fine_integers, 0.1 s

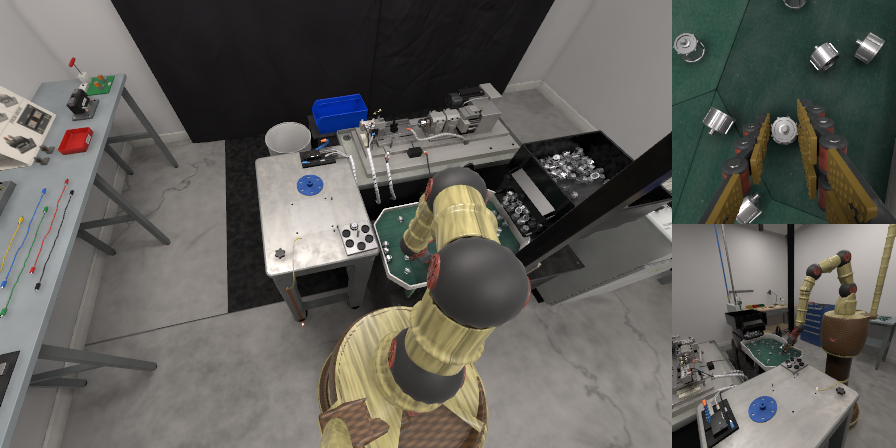R 395 -359 -21, 11 -52 -85, -98 -21 0, 26. Base. Camera 42 166 1036, 50 -17 -85, -32 -95 0
39468,-35908,-2143,21211,-17132,6043,2624,0,0,0

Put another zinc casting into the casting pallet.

39559,-35786,-735,21214,-17130,6068,48,16,-8,0
